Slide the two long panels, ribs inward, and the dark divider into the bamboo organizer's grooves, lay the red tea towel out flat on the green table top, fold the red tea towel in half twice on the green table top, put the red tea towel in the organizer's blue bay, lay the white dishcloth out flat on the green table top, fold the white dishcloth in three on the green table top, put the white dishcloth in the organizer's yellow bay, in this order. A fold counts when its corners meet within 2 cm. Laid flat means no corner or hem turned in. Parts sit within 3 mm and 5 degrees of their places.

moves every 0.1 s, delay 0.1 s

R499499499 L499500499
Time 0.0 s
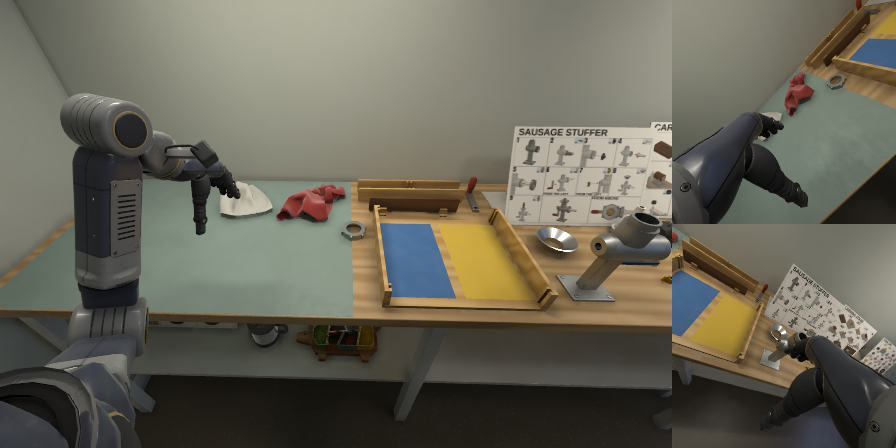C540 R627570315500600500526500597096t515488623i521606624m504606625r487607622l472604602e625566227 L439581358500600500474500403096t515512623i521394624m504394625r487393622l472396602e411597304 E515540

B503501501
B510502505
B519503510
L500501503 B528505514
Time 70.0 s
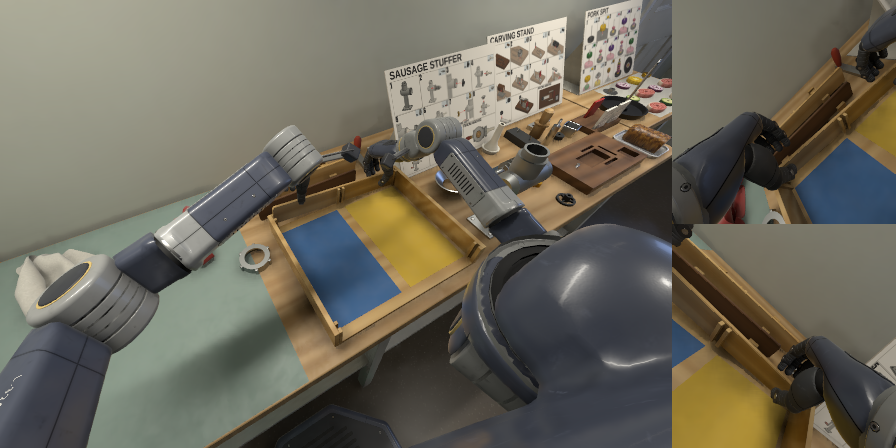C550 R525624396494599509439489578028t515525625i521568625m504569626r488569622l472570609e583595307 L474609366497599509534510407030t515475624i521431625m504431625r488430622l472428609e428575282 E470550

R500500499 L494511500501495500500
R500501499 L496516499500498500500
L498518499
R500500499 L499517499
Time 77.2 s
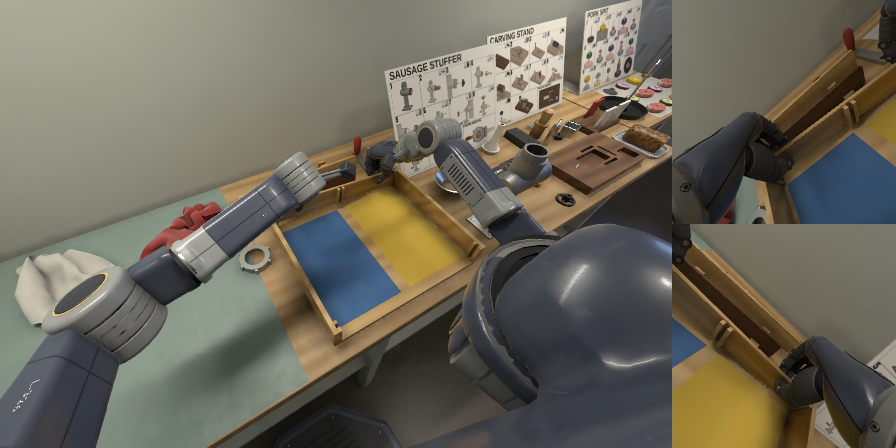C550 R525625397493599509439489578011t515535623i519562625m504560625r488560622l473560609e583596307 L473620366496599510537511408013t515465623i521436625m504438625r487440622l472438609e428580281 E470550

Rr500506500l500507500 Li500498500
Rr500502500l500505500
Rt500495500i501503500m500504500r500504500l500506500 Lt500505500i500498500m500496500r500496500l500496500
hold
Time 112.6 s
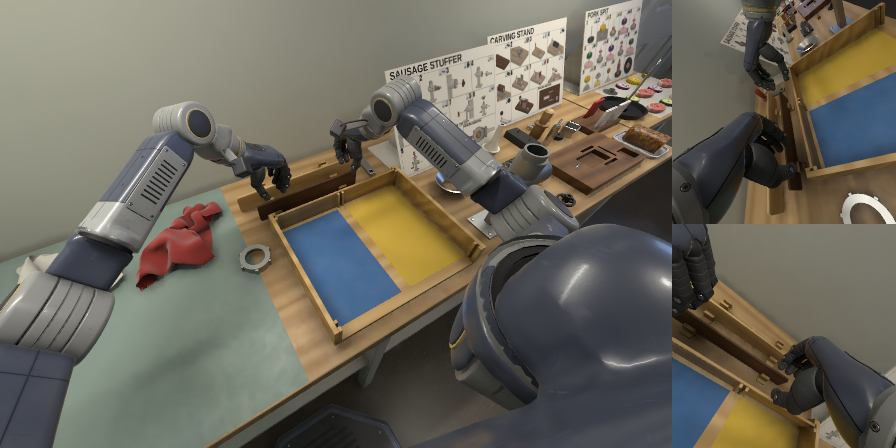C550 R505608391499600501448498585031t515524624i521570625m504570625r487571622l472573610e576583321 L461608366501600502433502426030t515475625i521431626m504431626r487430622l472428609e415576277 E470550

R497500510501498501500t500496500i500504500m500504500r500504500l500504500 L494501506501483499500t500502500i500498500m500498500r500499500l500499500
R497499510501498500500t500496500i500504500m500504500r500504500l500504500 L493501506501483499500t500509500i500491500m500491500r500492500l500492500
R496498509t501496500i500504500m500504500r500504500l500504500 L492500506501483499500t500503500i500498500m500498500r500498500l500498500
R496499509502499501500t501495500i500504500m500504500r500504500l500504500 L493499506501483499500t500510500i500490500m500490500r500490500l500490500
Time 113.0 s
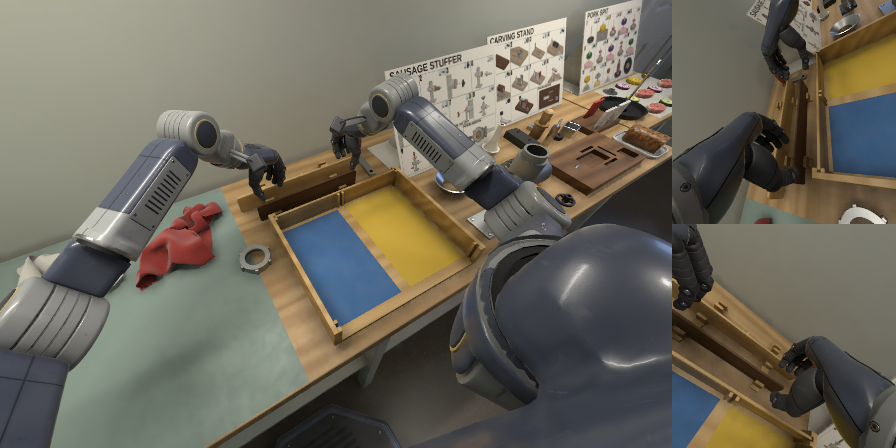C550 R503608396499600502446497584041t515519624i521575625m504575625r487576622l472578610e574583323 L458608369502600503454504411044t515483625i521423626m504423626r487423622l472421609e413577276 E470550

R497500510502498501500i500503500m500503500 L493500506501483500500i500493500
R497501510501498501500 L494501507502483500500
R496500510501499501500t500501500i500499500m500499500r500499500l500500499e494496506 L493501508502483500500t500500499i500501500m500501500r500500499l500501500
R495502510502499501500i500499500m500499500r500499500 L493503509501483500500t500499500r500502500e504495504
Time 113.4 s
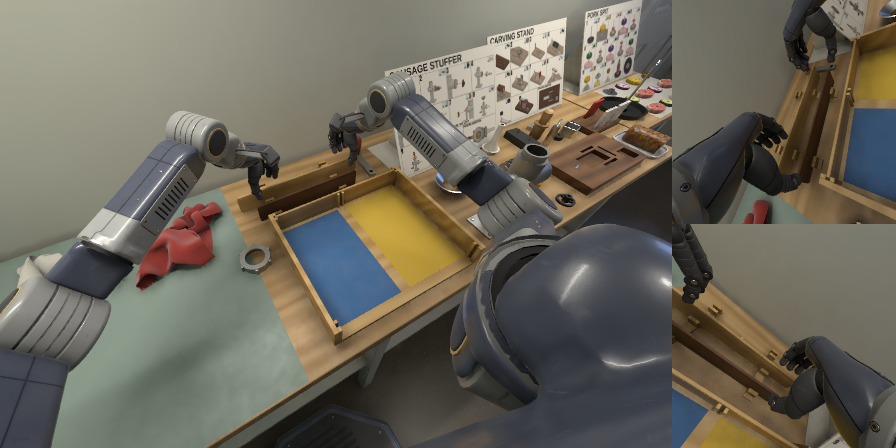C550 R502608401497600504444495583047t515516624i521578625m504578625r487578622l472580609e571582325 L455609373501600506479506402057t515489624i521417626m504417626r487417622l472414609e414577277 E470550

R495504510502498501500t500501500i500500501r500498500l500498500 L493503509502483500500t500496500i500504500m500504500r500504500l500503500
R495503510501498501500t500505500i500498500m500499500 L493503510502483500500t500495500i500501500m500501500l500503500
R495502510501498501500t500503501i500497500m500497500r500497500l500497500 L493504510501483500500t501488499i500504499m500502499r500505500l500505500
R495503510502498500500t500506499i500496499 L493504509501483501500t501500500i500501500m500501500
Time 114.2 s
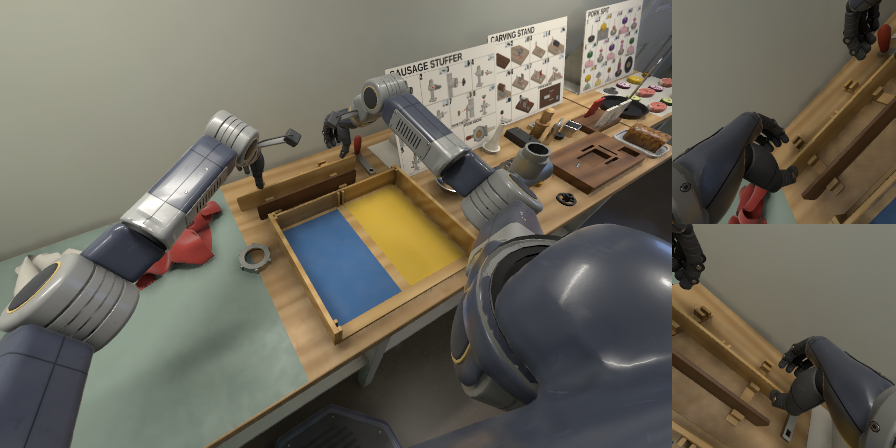C550 R497613412494600508439490579034t515523625i521572625m504573625r487573622l472575609e565581328 L449613384497600509533510406038t515478624i521426625m504425625r487427622l472424610e425573282 E470550

R497511504t500499500i500499500m500498500l500498500 L497510504501493501500i500503500m500504500
R498513501t500499500m500499500l500499500e496502500 L499513501501496500500t501494499i500502499m500501499
R498515499t500499500m500499500r500499500l500499500 L499516499t500499500i500502500m500502500r500501500
R500516498 L499516498t500498500i500502500m500501500
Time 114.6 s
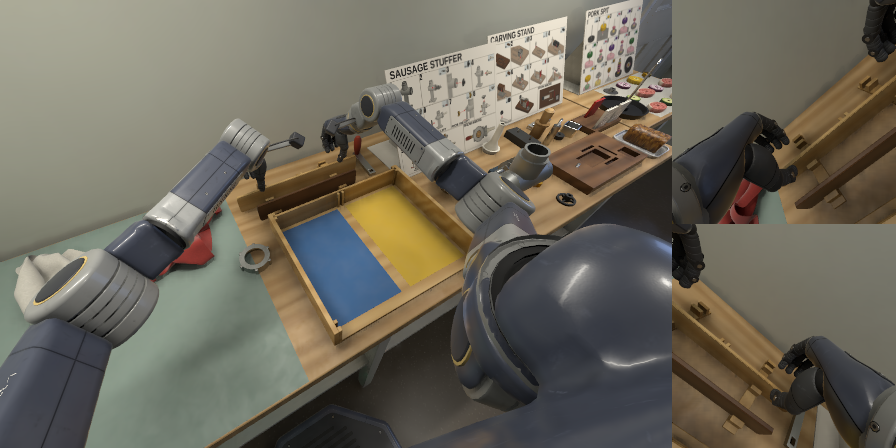C550 R497619413494599508439490579033t515523624i521571625m504571625r487572622l473574609e563584328 L448619385496599510537510408032t515475624i521429625m504427625r487428622l472426610e429574283 E470550

R501516498t500501500l500499500 L500516498t500502501i500501501m500502501l500501500
R501515498i500499500m500499500 L501515498t500497500i500501500m500501500
R500514498 L501514497t500501500i500499500
R500510498 L500510498t500501500
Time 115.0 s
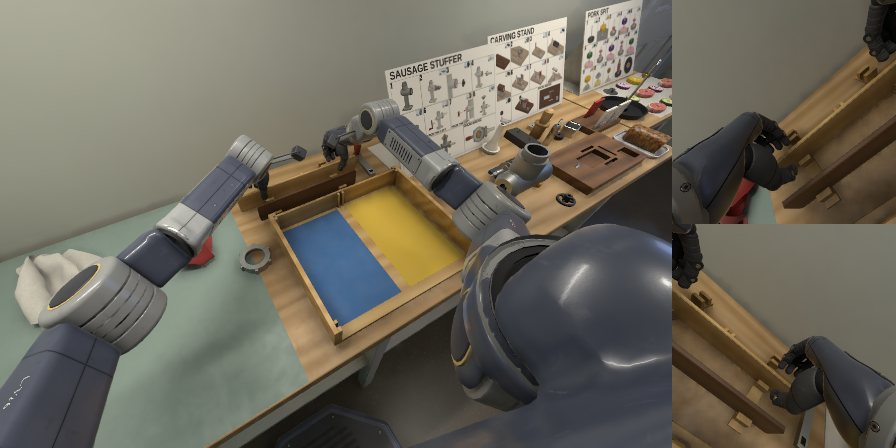C550 R497627413494599508439490579032t515523624i521570625m504570625r487572622l473573609e563587326 L449627385496599510537510408031t515476624i521430625m504429625r488429622l472427610e430577282 E470550

R500506498 L499506498
R500502499 L499503498
hold
Li500501500
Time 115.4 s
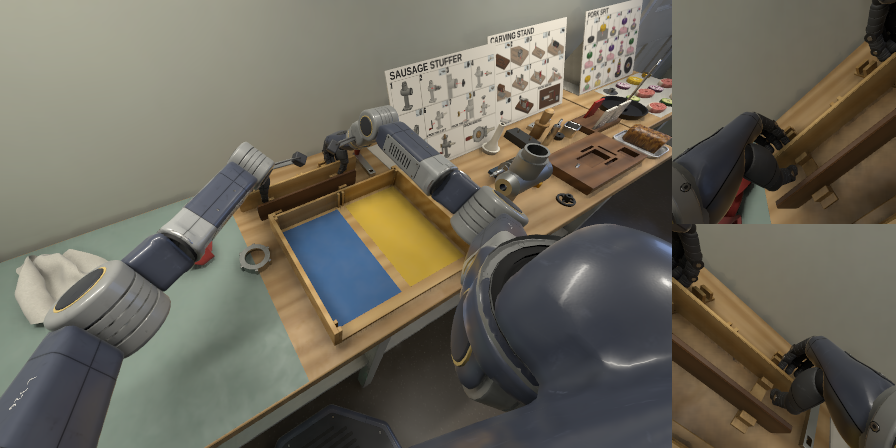C550 R497628413494599508439490579032t515524624i521570625m504570625r487572622l473573609e562588326 L448628385496599510537510408032t515477624i521429625m504429625r488429622l472427610e430578282 E470550

hold
Rr500497500l500498500 Lt500498500i500503500m500503500r500503500l501503500
Rt500505499i500498500m500499500 Lt500495500m500501500
Rt500502500m500498500l500498500 Lt500498500m500502500r500502500
Rt500506499i500497499 Lt500495499i500503499m500502499
Rt500501500i500497500m500497500r500496500l500497500 Lt500497500i500504500m500504500r500504500l500504500
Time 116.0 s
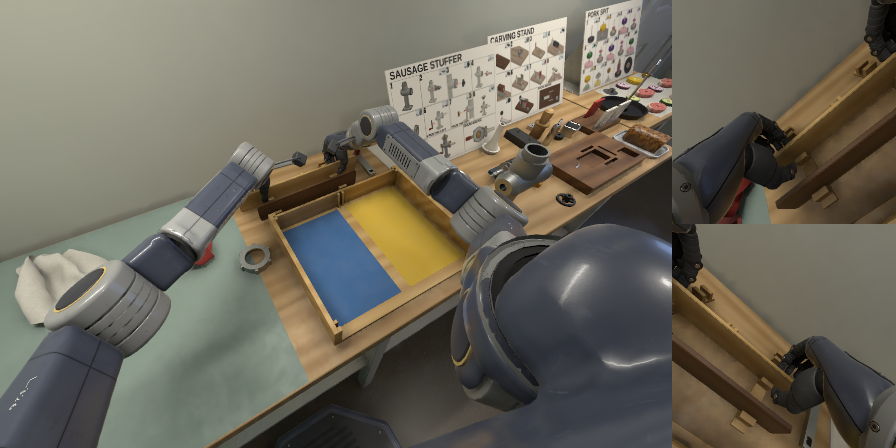C550 R497628413494599508439490579027t515526624i521568625m504569625r487569622l473571609e562588326 L448628385496599510537510408027t515473624i521432625m504431625r488431622l473429610e430578282 E470550

Rt500503500i500496500m500495500r500494500l500495500 Lt500497500i500504500m500504500r500505500
Rm500495500l500495500 Lt500498501m500504501r500505500l500505500
Rt500503500i500496500m500496500 Lt500498500i500501500m500501500
Rt500503500i500498500m500499500l500498500 Lt501489497i500505499m500503499
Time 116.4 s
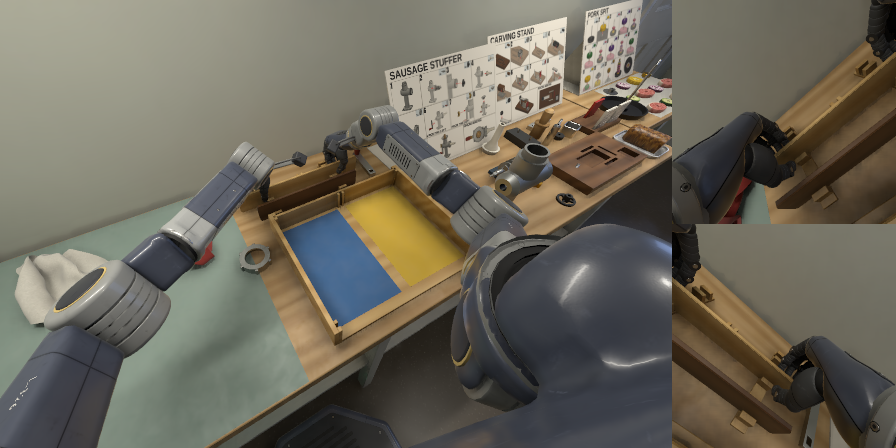C550 R497628413494599508439490579020t515529624i521564625m504564625r488563622l472566609e562588326 L448628385496599510537510408019t515470624i521436625m504436625r488436622l473434610e430578282 E470550

Rt501512497i500494499m500497499 Lt500497499i500501500m500502499
Rt500501500i500499500m500499500 Lt501492498i500504499m500503499
Rt500507498i500496499m500497499 Lt500502501i500499500m500499500
Rt499498501i500501500m499500500r500495500l500495500 Lt500496499i500503499m500501500r500505500l500505500
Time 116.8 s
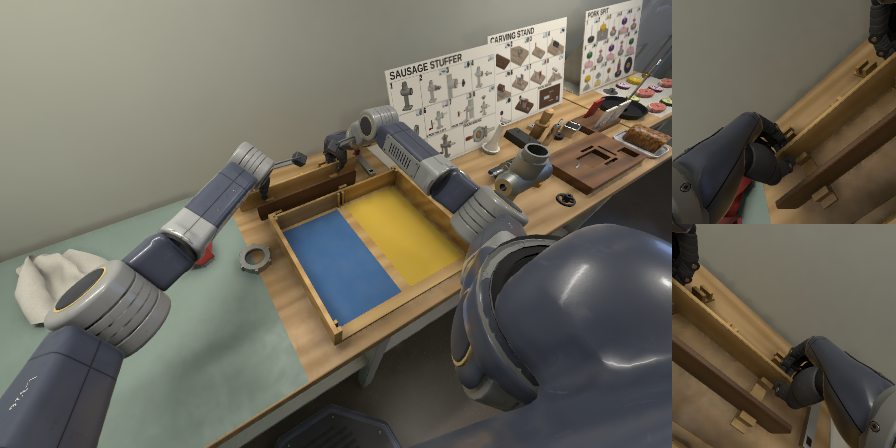C550 R497628413494599508439490579010t516536623i521560625m504562625r488563622l473565609e562588326 L448628385496599510537510408008t516463623i521440624m504438624r488437622l473435610e430578282 E470550

Rt500509498i500495499m500497499r500494500l500494500 Lt499501502i500502501m500503501l500506500
Rt499499502i500498501m500496501 Li500501501r500505500
Rt500499502 Li500502501m500504501
Rt500501500i500499500m500501500r500499500l500499500 Lt500495498i500503499m500502499
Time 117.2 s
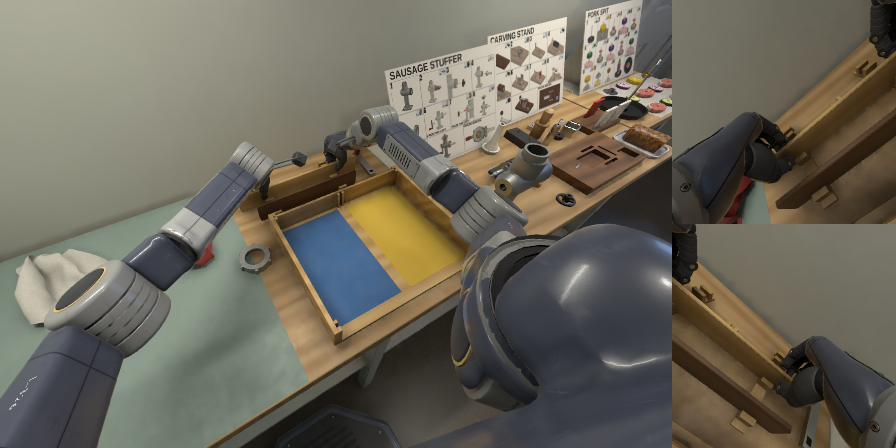C550 R497628413494599508439490579005t515538624i521558625m504558625r488557622l473559609e562588326 L448628385496599510537510408007t515463624i521441625m504441625r488442622l473441610e430578282 E470550

Rt502516494i500492497m500496498 Lt502483494i499509497m500505498
Rt503527488i499485494m500493496r500495500l500495500 Lt500495498i500503499m500502499r500504500l500504500
Rt503527487i499483493m500491497 Lt501486495i500509497m500504499r500505500
Rt503526487i499482492 Lt503476489i499516494m500507497
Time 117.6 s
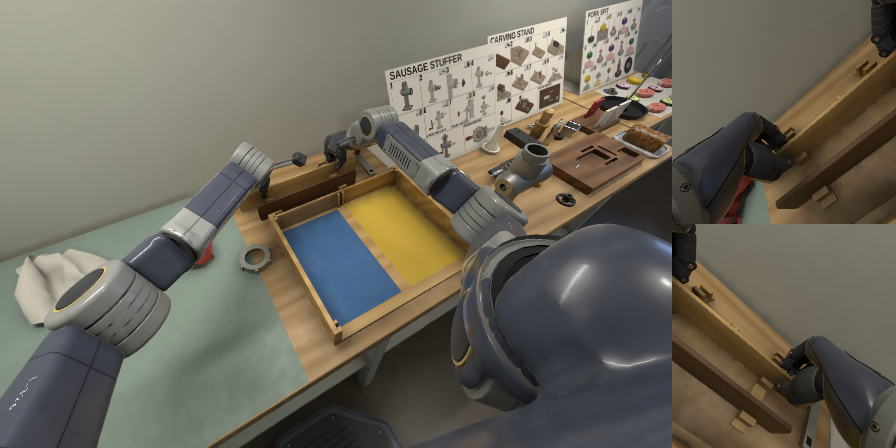C550 R497628413494599508439490579000t516542623i521558625m504556624r487555622l472556609e562588326 L448628385496599509537510408002t515460623i521442625m504443625r487445622l472443610e430578282 E470550

Rr501494497 Lt503472487i499517493m500508497r501505498
Lr501506497l500501500
Li499517493
Lm501508496r500505498
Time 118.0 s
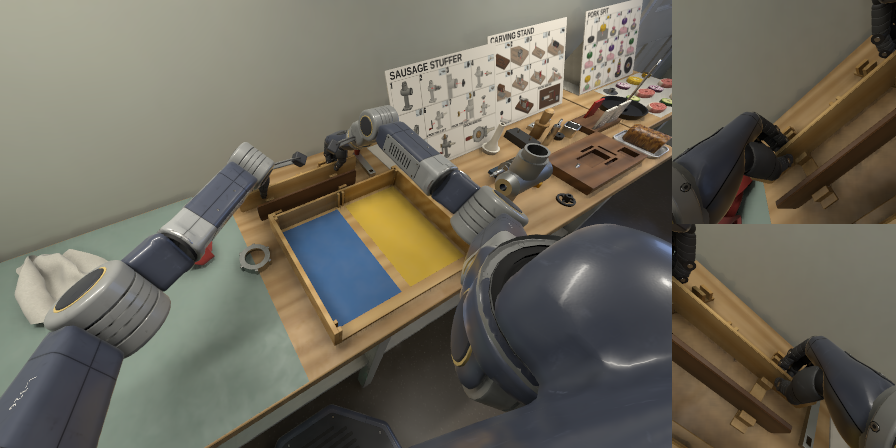C550 R497628413494599508439490579000t516541623i523557625m503555625r488553622l472554609e562588326 L448628385496599509537510408000t515459623i521443625m504445625r488447622l472445610e430578282 E470550

Lt503473486
hold
hold
R499496498 L500496498
R499493498 L500493498
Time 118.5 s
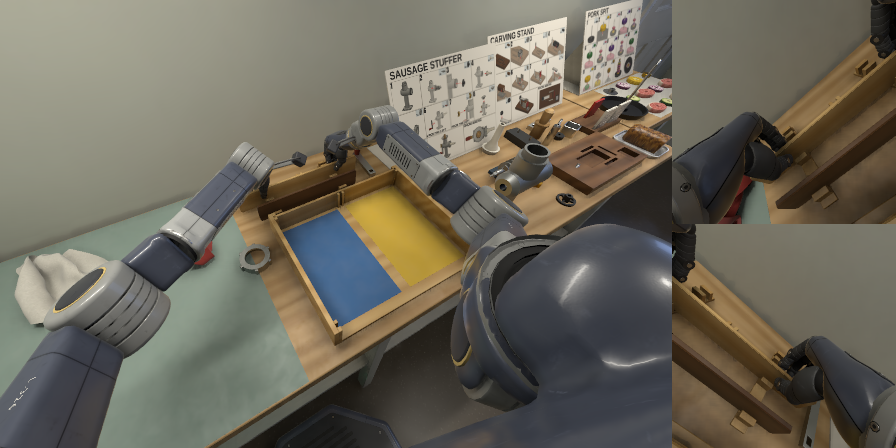C550 R497628413494599508439490579000t516541623i523557625m503555625r488553622l473554609e562588326 L448628385496599509537510408000t515459623i519443625m505445625r487447622l472446610e430578282 E470550

R499488498 L500488498
R499483498 L500484498500500500500
R499480498 L499480499
R499478498e501488506 L499478499
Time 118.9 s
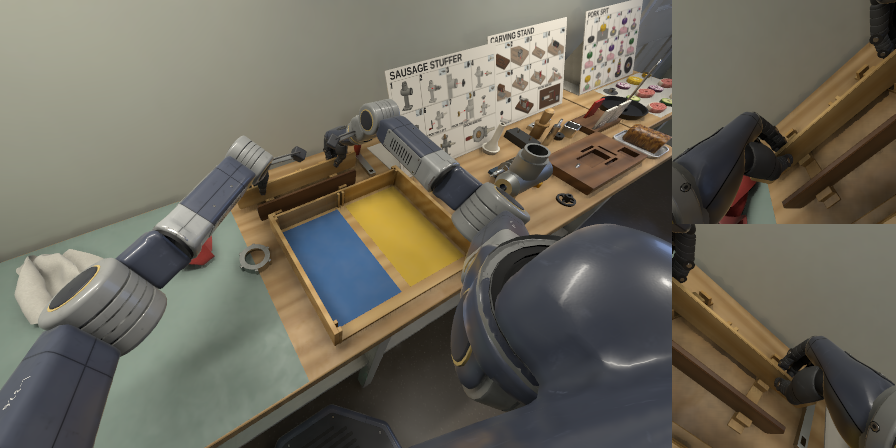C550 R497621413494599508439490579000t516541623i523557625m503555625r488553622l473554609e563586327 L448622385496599510537510408000t515459623i519443625m505445625r487447622l472446610e429576282 E470550

R499474498t501526487i497482492m501493496 L499476498e498486503
R500472497 L500473497
R501473492 L502473492
R503478485 L503478486
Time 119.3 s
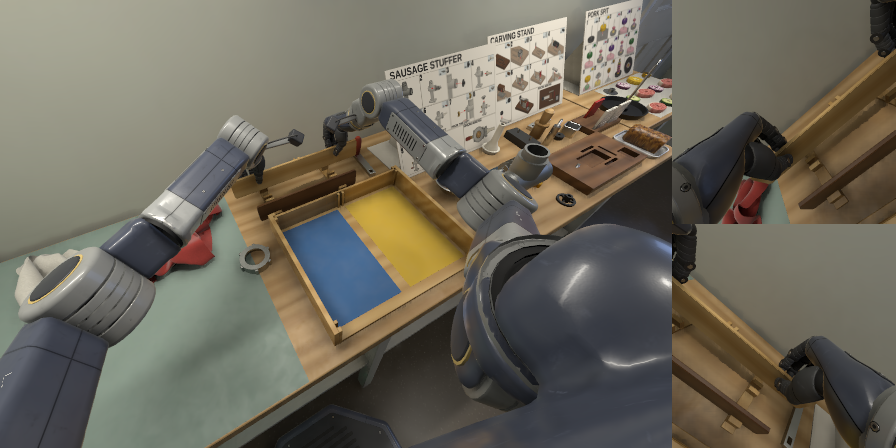C550 R497612413493599508439490579000t516541623i521557625m504555624r488553622l473554609e565581329 L448613384496599510537511408000t515459623i519443625m505445625r487447622l472446610e426571283 E470550

R505485476 L505485476t503474487i501517492r501506498
R507493468 L507492467
R508497464e521509485 L508497462
R510498463 L509499460r501504498e481510489
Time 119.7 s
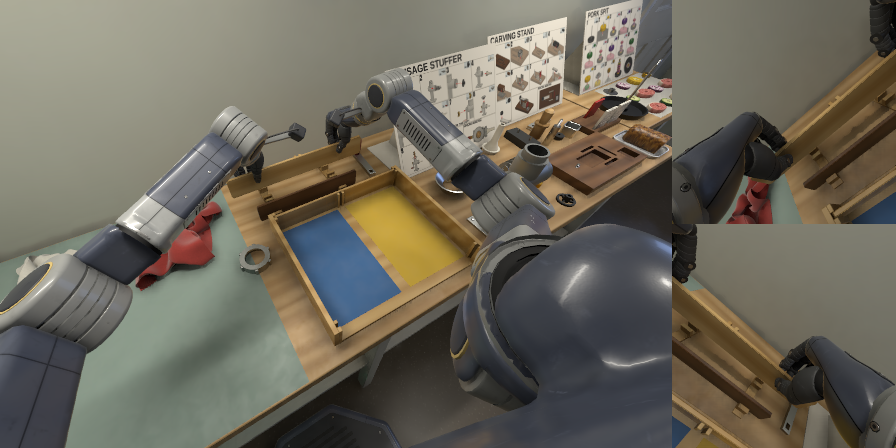C550 R500606400493599509439489578000t516541623i521557625m504555624r488553622l473554609e573583323 L452607371496599510537511408000t515459623i518444625m505445625r487447622l472446610e417575279 E470550

R510499462 L509499460
R510500462 L509499461
R510500462 L509500461
R510500462 L509500461t502474487r501505498e490508492
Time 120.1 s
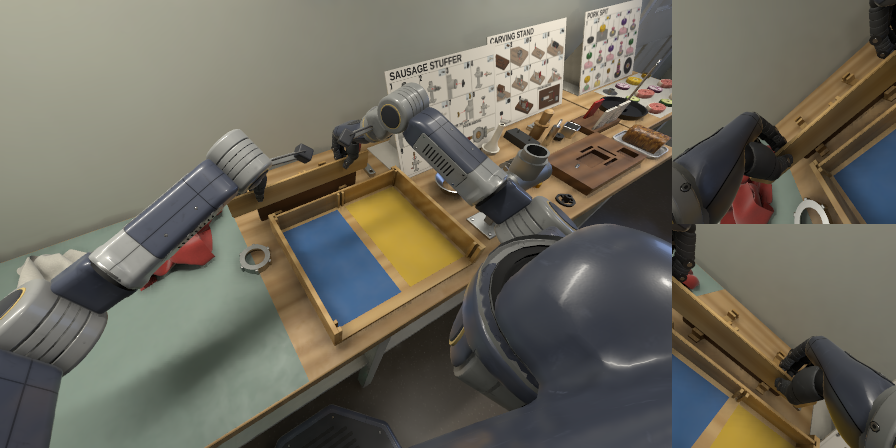C550 R504607385493599509439489578000t516541623i521557625m504555624r488553622l473554609e581589314 L455607357496599510537511408000t515459623i518443625m505445625r487447622l472446610e411580274 E470550

R509500462e515508481 L509500462
R509499461t501525488m501492496 L509500462
R510498461 L510500461
R510498461 L510500461
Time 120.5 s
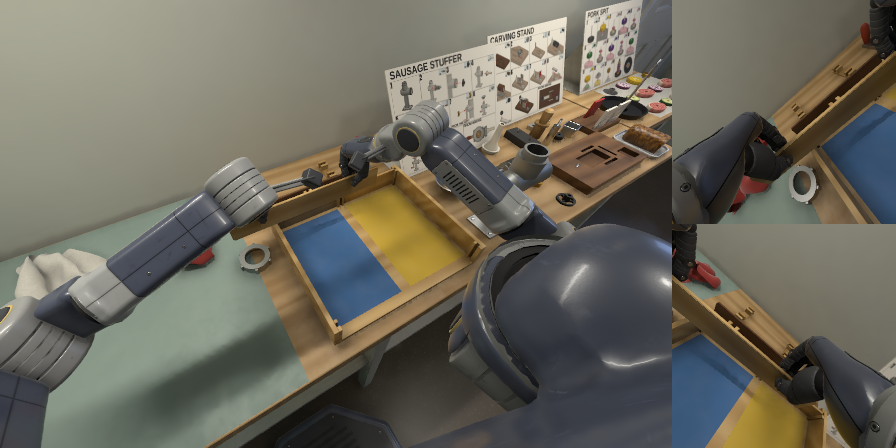C550 R508606369493599509439489579000t516541623i521557625m504555624r488553622l473554609e587593304 L460606341496599510537511408000t515459623i518444625m505445625r487447622l472446610e407583271 E470550

R509498462e511506478 L509500462e497506495
R509498466 L507500464
R506499475 L505499473
R504500484 L503499483
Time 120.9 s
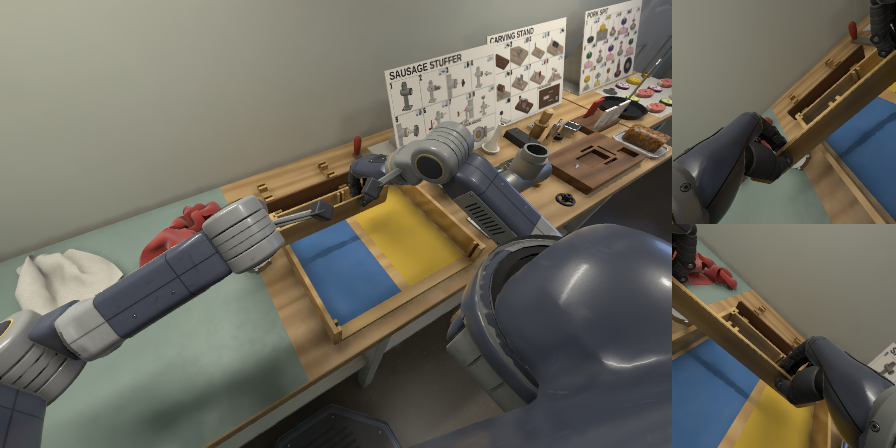C550 R512606354493599509439489578000t516541623i521557625m505555624r488553622l473554609e591596295 L463606325496599510537511408000t515459623i518444625m505445625r487447622l472446610e407586269 E470550

R502500493 L502500492
R501500498 L500500497
hold
hold
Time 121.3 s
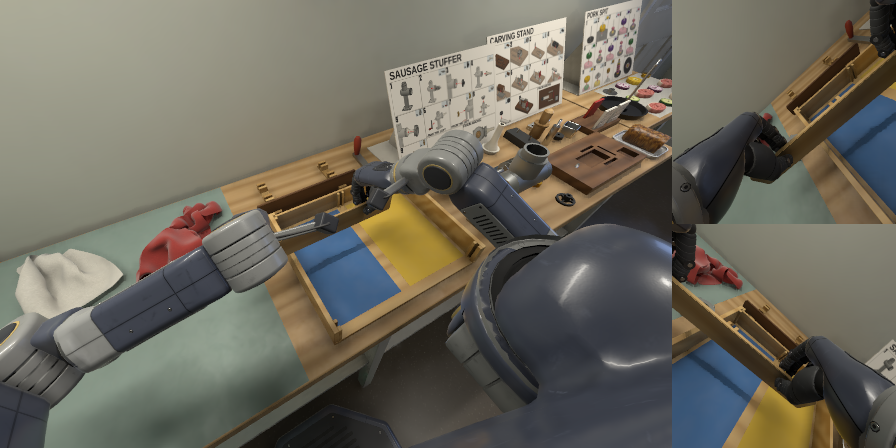C550 R513606351493599508439490578000t516541623i521557625m505555624r488553622l473554609e592597294 L464606323496599510537511408000t515459623i518444625m505445625r487447622l472446610e407586269 E470550

hold
B495494500
B485484500
Lt501475488i502517493 B476473501
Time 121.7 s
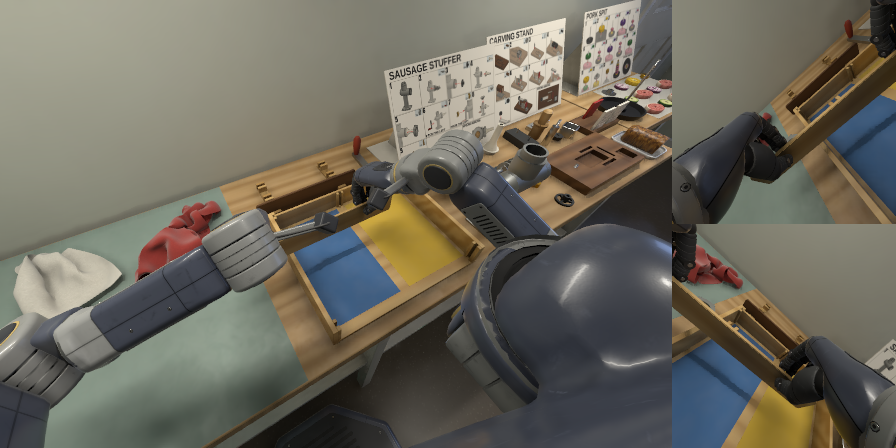C550 R514606351494600508439490578000t516541623i521557625m505555624r488553622l473554609e594597293 L465607322497600509537510408000t515459623i518444625m505445625r487447622l472446610e410586268 E470550

B469465501
B463460501
Li498515494m500509495 B461458500
B463460501
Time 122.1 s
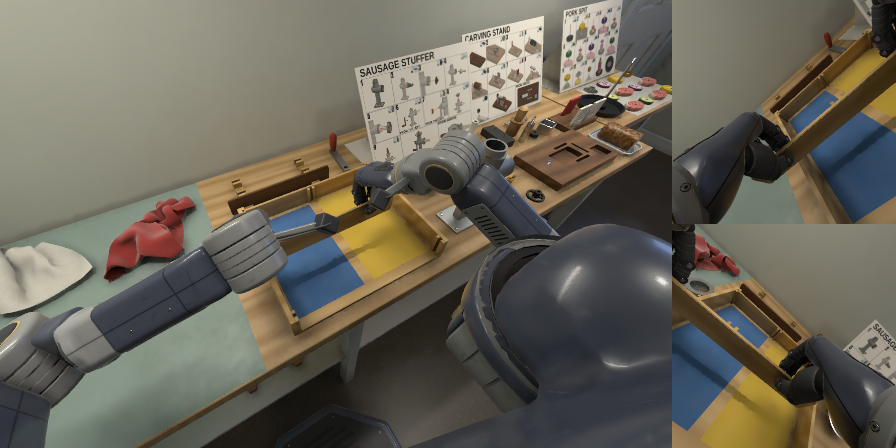C550 R513606351493599508439490579000t516541623i521557625m505555624r488553622l473554609e591597293 L464606322496599510537511408000t516459623i522443625m505445624r487447622l472446610e407586269 E470550

B468464501
B474471501
B483481500
B492492500
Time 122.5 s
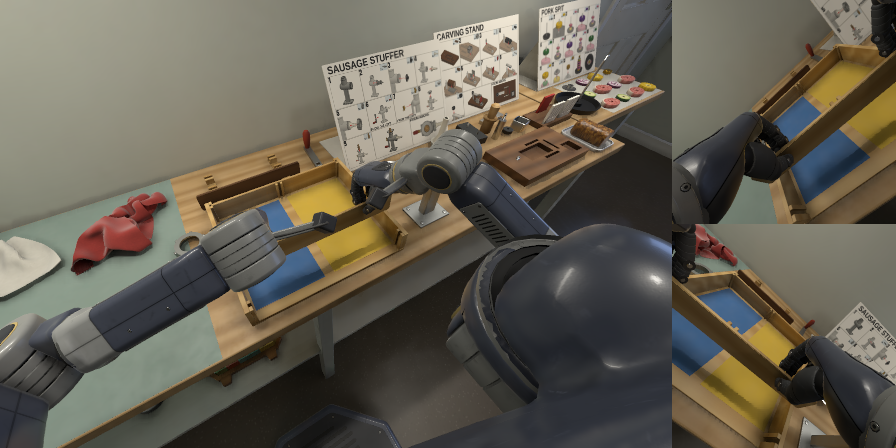C550 R512606351493599508439489578000t516541623i521557625m505555624r488553622l473554609e590597294 L463606323495599510537511408000t516459623i521443625m504445624r487447622l472446610e405586269 E470550

hold
R496499499
Rt500524489
hold
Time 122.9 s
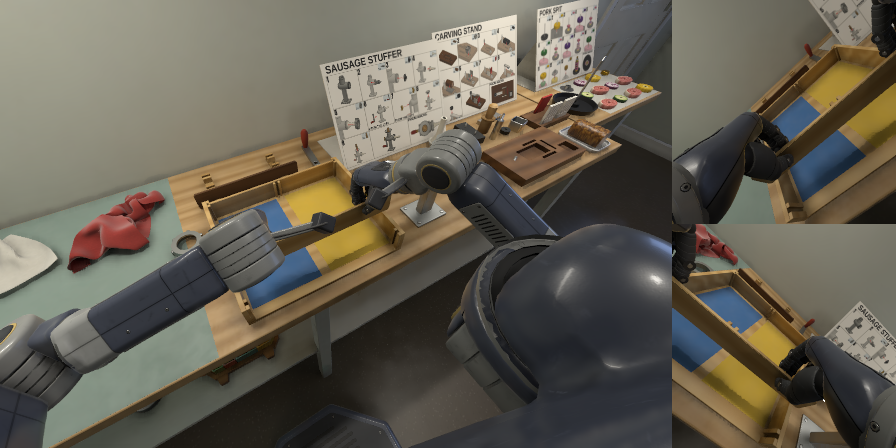C550 R513606351494599508439490578000t516541623i521557625m505555624r488553622l473554609e593596294 L464606323496599509537510408000t516459623i521443625m504445624r487447622l472446610e408586269 E470550

hold
L501499498
Lt499475488i499516493m500508496r501506497
hold
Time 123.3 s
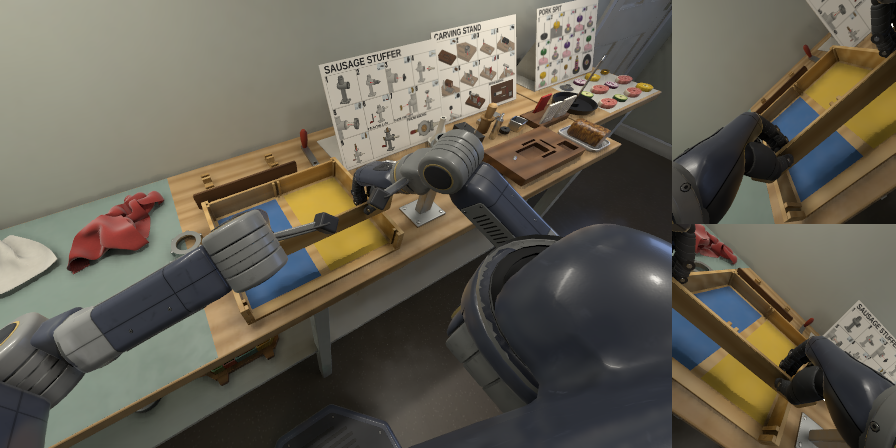C550 R513606351493599508439490579000t516541623i521557625m505555624r488553622l473554609e591597294 L464606323496599510537510408000t516459623i521443625m504445624r487447622l472446610e407586269 E470550

hold
E500501
E507512
E517527
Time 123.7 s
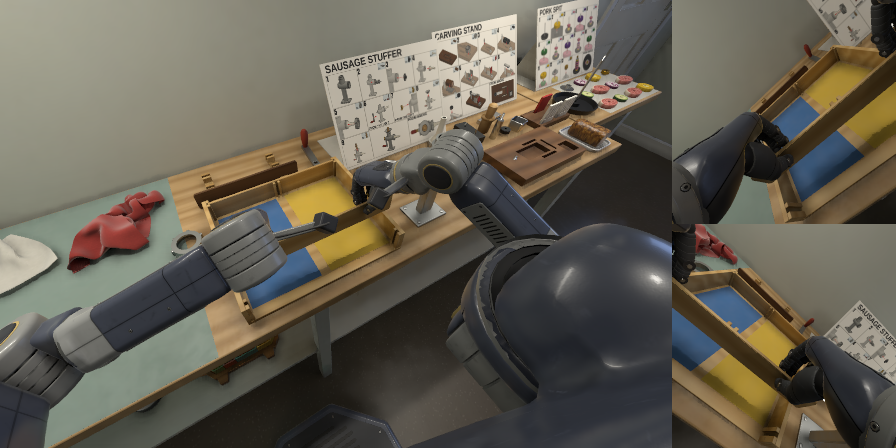C551 R514606351494599508439490579000t516541623i521556625m505555624r488553622l473554609e592596293 L465606323496599510536510407000t516459623i521444625m504445624r487448622l472446610e407586270 E470551

E522535
E517528
hold
hold
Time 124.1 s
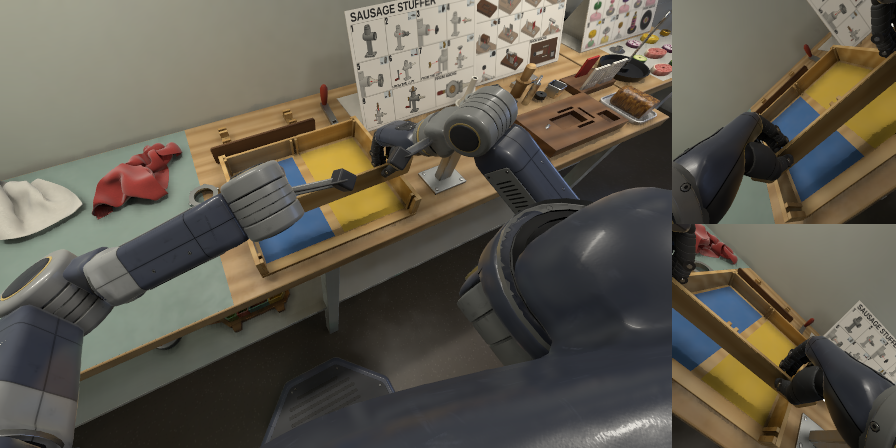C558 R523603352494599509446490583000t516541623i521556625m505555624r488553622l473554609e597594288 L472603327497599510529510405000t516459623i521444625m504445624r487448622l472446610e411584279 E475558

hold
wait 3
R500500497 L500500497
R501501494 L501502495t498475488r502506497
R502503490 L502504491
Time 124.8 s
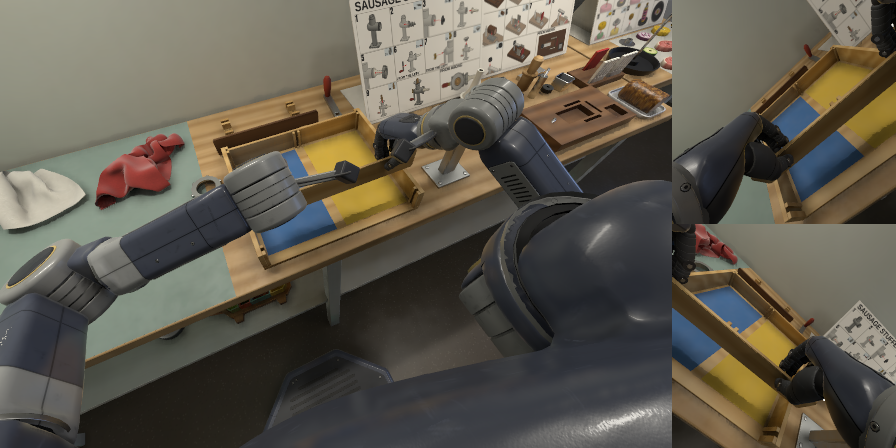C558 R524603351494599509446490583000t516541623i521557625m505555624r488553622l473554609e597594287 L472604327497599510529510405000t516459623i521444625m504445624r487448622l472446610e411584279 E475558

R503505488 L503505487
R504507486 L504506486
R505507485 L504507487
R505506485 L504506487
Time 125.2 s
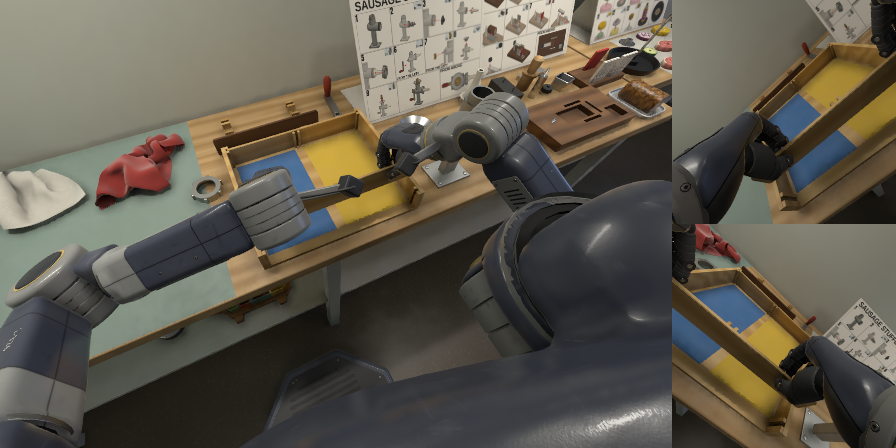C558 R525606346494599509446489583000t516541623i521556625m505555624r488553622l473554609e597598279 L474606322497599510529510405000t515459623i521444625m504445624r488447622l472446610e412587278 E475558

R504506485 L503505488
R503504488 L502504490
R502502493 L501503493
R501500496
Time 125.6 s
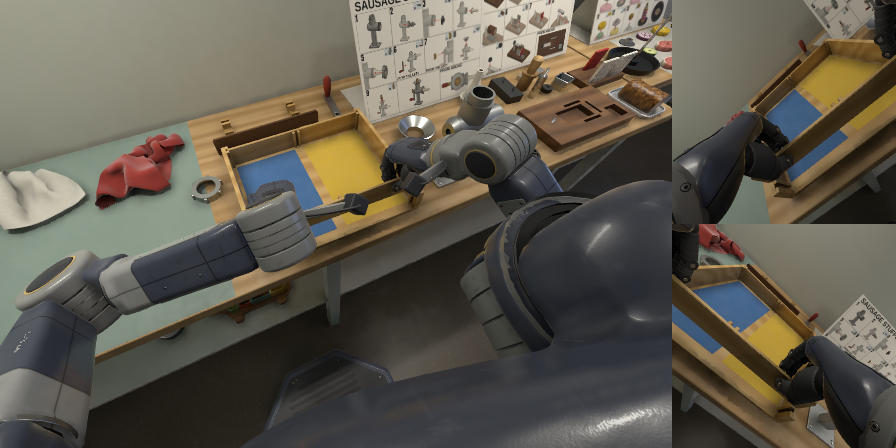C558 R527609341494599509446489584000t516541623i521557625m505555624r488553621l473554609e596601273 L475609318497599510529510405000t515460624i521444625m504445624r488447622l472446610e412589277 E475558

L500500498500500500500
hold
L499499499
L499499499
R499500499
L500500499
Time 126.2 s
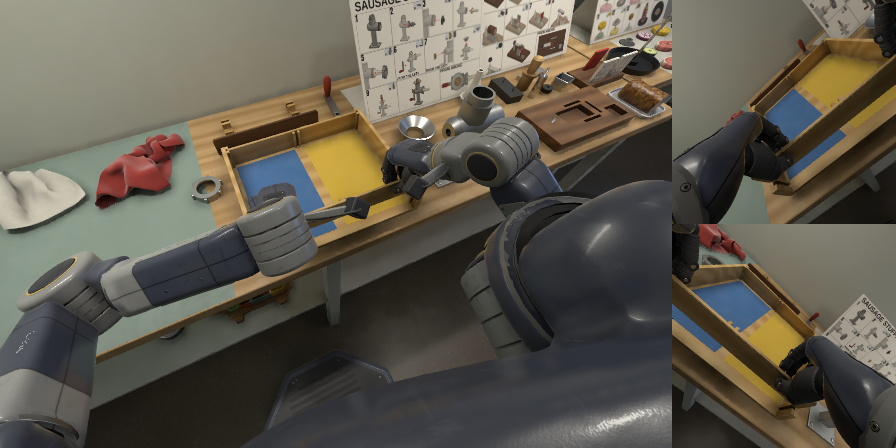C558 R527609341494599509446490584000t516541623i521556625m505555624r488553621l473554609e596601272 L476609318497599510529510405000t515460624i521444625m504445624r488447622l472446610e412589277 E475558

R499501500 L500501499
R499502500499500499500 L500502498499500499500
R499503499 L500502498
R499502499
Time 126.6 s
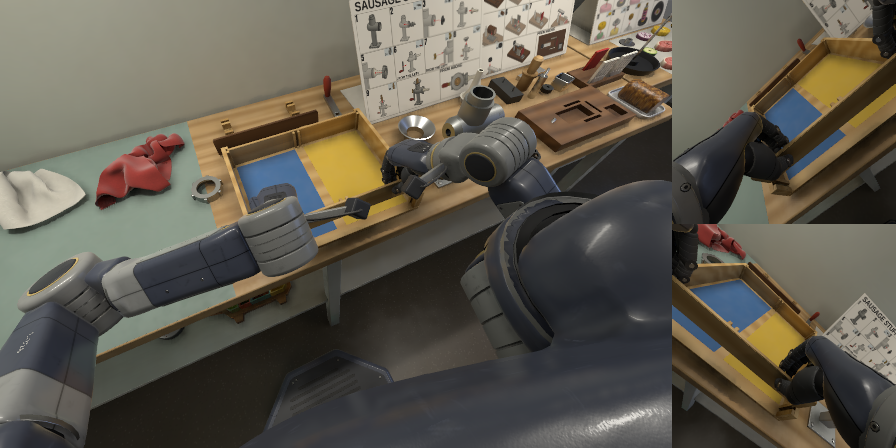C558 R527610341495600507446491584000t516540623i521556625m505555624r488553621l473554609e596601273 L476610318498600509529509405000t515460624i521444625m504445624r488447622l472446610e412589277 E475558

R499501499499500500500 L499501499
R500501499 L499501499499500500500
hold
hold
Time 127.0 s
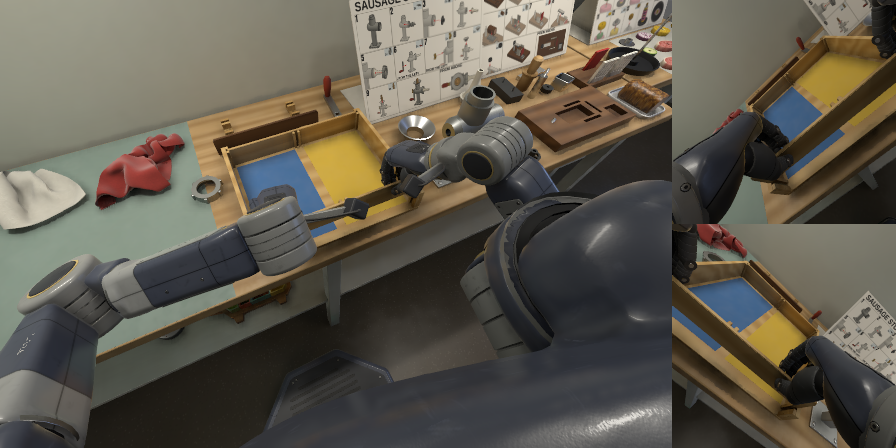C558 R527610342495600507446492584000t516540623i521556625m505555624r488553621l473554609e596601273 L476611318498600508529508405000t515460624i521444625m504445624r488448622l472446610e412589277 E475558

R500500498 L500499498
L501499498
R501502498 L501500498
R501503498 L501501498e499498501
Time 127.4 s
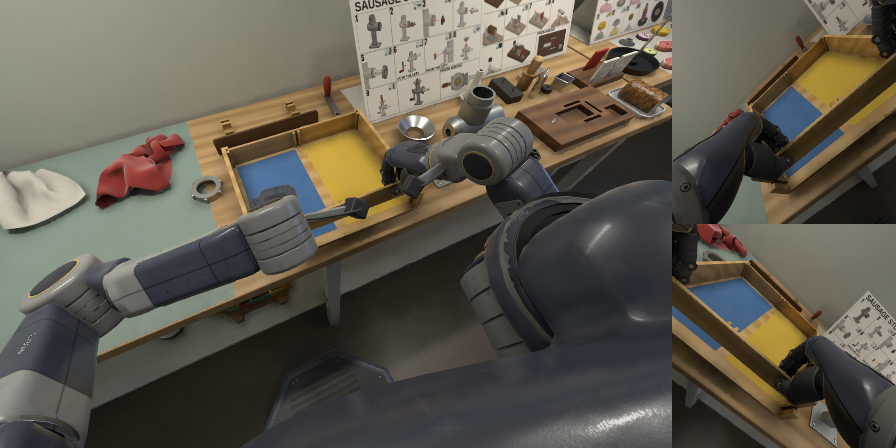C558 R527611341495600507446492584000t516540623i521556625m505555624r488553621l473554609e596601273 L476611318497600508529508405000t515460624i521444625m504445624r488448622l472446610e413590277 E475558

R501505498 L501503498
R500507499 L501504499
R500509499 L501504500
R501510499 L501503500
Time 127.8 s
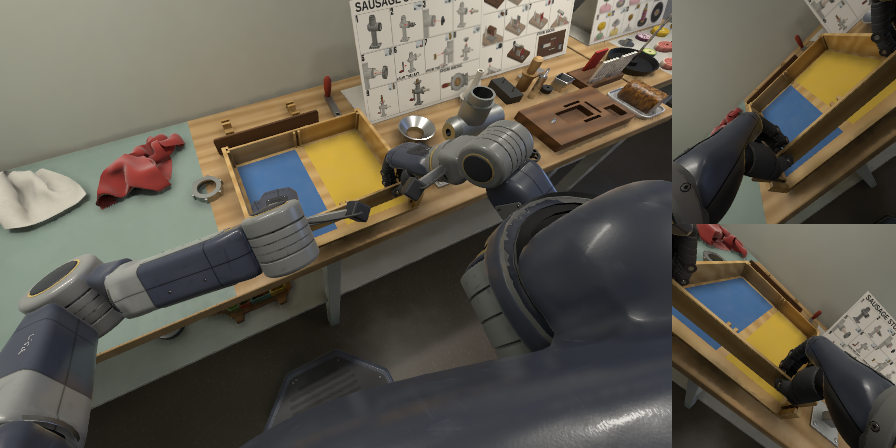C558 R527611342495600507446491584000t515540623i521556625m505554624r488552621l473554609e595602272 L476613318497600508529508405000t515460624i521444625m504445624r488448622l472446610e413590277 E475558

R501510500t504528486i499485494m500495498r500497499e500501495 L501502499
R501509500
L501499500
hold
